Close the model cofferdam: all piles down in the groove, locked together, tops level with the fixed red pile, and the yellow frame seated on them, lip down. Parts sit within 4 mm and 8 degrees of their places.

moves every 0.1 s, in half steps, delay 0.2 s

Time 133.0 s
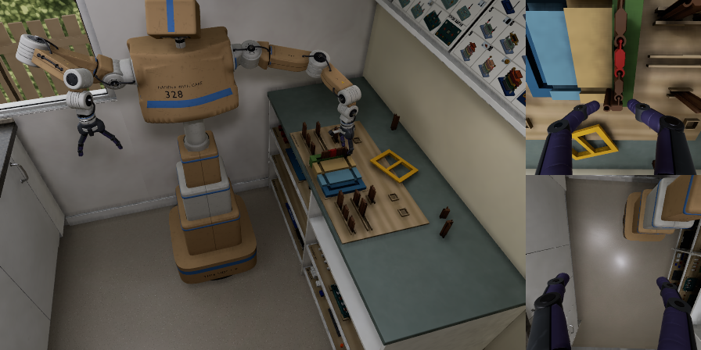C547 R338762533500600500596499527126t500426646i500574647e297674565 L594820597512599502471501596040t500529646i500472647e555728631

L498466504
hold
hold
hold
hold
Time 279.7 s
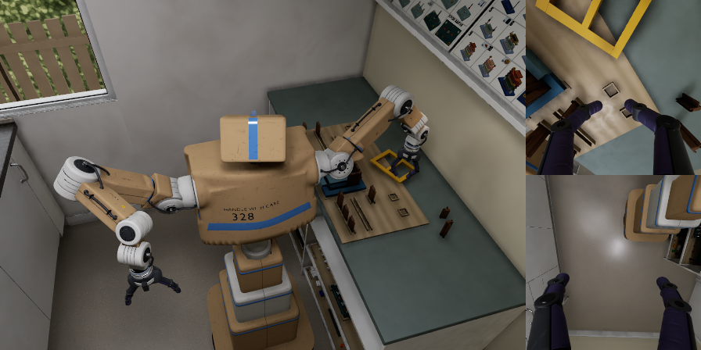C547 R413779389500600500596499527126t500426646i500574647e376688425 L650813544498600493597500475032t500525646i500476646e610703527

L526496480497464499500
L527496482497466499500
L527496482497466499500
L526498480499464498500
L527498479499464498500
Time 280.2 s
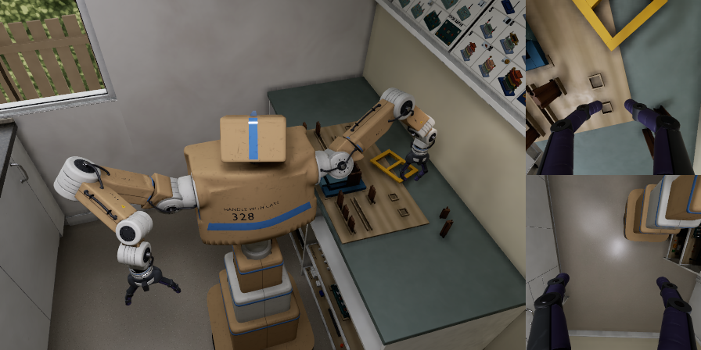C547 R413779389500600500596499527126t500426646i500574647e376688425 L657813539500600491600500508032t500525646i500476646e611706527

L527498479497464499500
L526498480497466499500
L526498480499466498500
L527496482499466498500
L527496482499464498500
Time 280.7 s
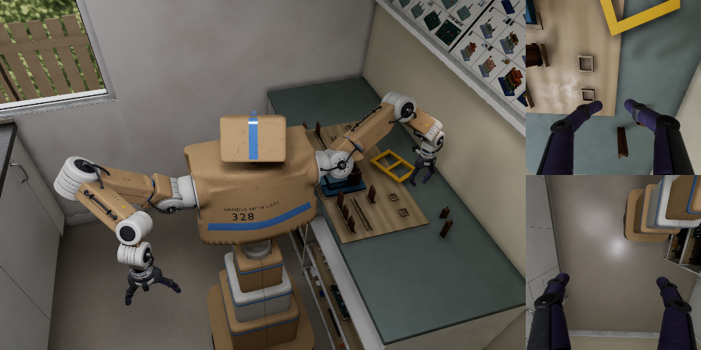C547 R413779389500600500596499527126t500426646i500574647e376688425 L664813534504599490593500537032t500525646i500476646e613708527

L526498480499464498500
L526498480499464498500
L527498482498464497500
L526498480498466497500
L526496480498466497500
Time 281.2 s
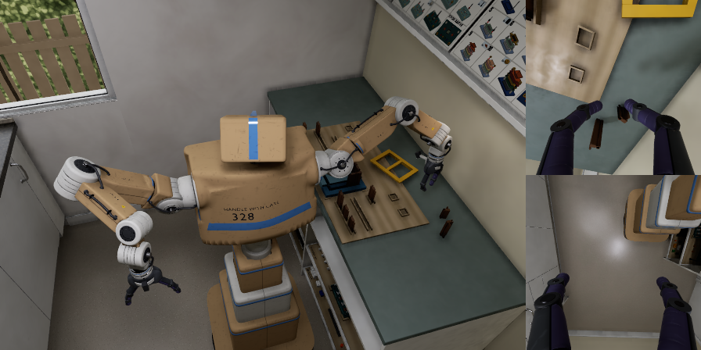C547 R413779389500600500596499527126t500426646i500574647e376688425 L672813529508599491576500565032t500525646i500476646e615711526

L526496480499464498500
L526498480499464498500
L526498480501466497500
L526498480501464497500
L526498480498464497500
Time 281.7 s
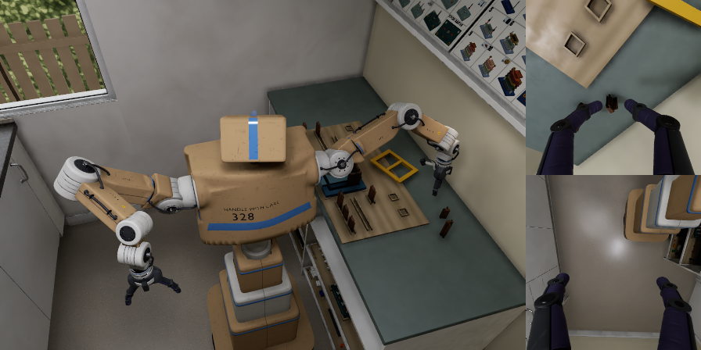C547 R413779389500600500596499527126t500426646i500574647e376688425 L679813524512599493551500586032t500525646i500476646e618715523

L527500482498466497500
L526508480499466498500
L523528484499468498500
L518548487499476498500
L509552492499486498500
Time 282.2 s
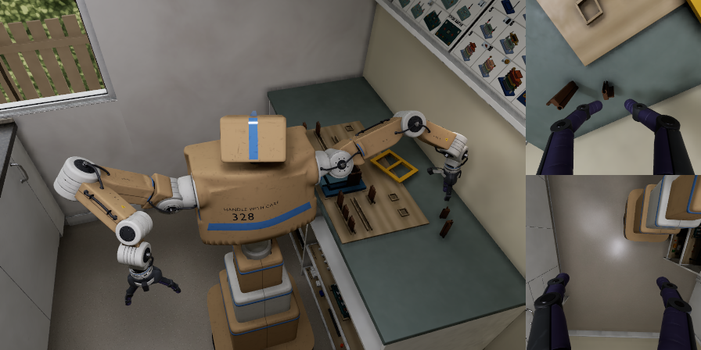C547 R413779389501600500596499527126t500426646i500574647e376688425 L687814519516599497521500598032t500525646i500476646e623721518

L502540499
L498520501
hold
hold
hold
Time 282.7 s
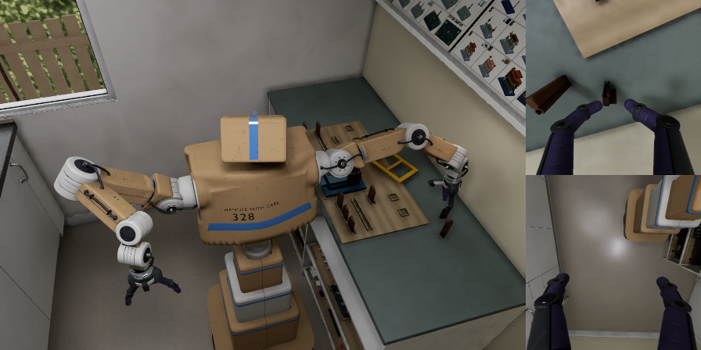C547 R413779389500600501596499527126t500426646i500574647e375688425 L689826517516599498509500600032t500525646i500476646e626730514

R498498501
hold
L498496504
hold
L498496504
hold
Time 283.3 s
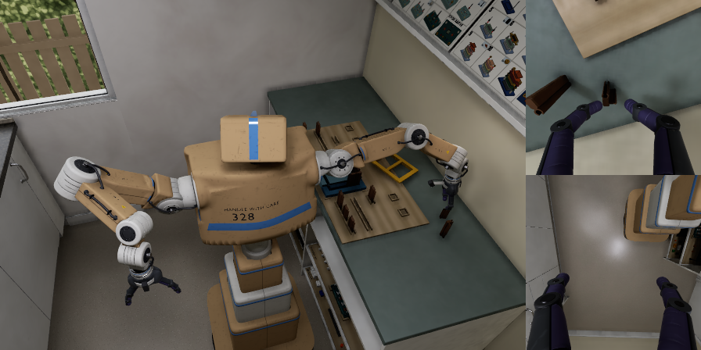C547 R413779389500600500596499527126t500426646i500574647e376688425 L689825517517599498509500600032t500525646i500476646e626730514

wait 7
L496500498
L499504494
L498508489
L497512488499502498500
L497516488
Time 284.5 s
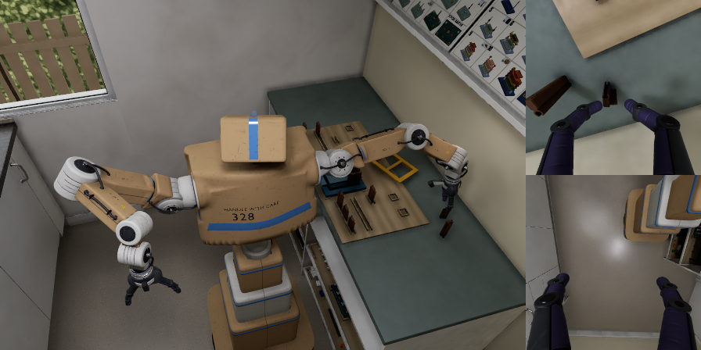C547 R413779389500600500596499527126t500426646i500574647e376688425 L689826517517599498509500600032t500525646i500476646e626730514

L498516492
L498516497
L497518502
L497514502
L498508501
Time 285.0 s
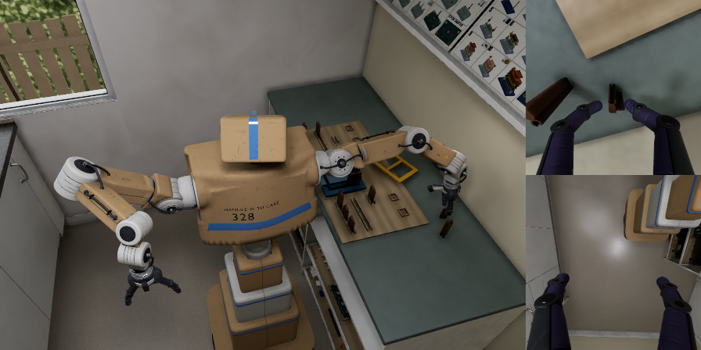C547 R413779389500600501596499527126t500426646i500574647e376688425 L690831514517599498510500600032t500525646i500476646e627733512

hold
hold
hold
hold
hold
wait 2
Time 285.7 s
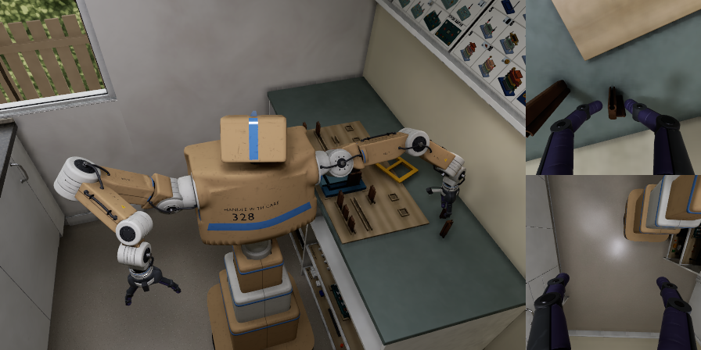C547 R413779389500600500596499527126t500426646i500574647e376688425 L690834514517598498510500599032t500525646i500476646e627734512

hold
Lt500494499i500504500
hold
Lt500494500i500504500
Lt500496500i500504500
Lt500496500i500504500
Lt500495500i500504500
Lt500496500i500504500
